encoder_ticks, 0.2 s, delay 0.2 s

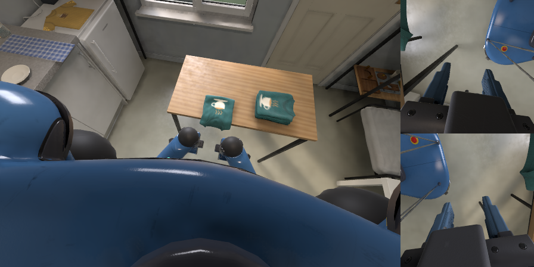R joints -41 -19 133 -5 -105 -51, 286 -59 904, 17 4 -98, 99 1 17, 50. L joints -36 -21 134 -3 -104 -55, 288 80 904, 16 -5 -99, -99 -1 -16, 55. Torso joints 720. Base. Camera 85 12 1620, 36 8 -93, 21 -98 0
1579,1835,3558,1994,852,1465,50,1639,1812,3575,2010,863,1426,55,720,0,0,2048

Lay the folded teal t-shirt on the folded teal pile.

1555,1807,3554,1919,959,1470,58,1610,1787,3564,1945,979,1432,59,720,0,0,2048
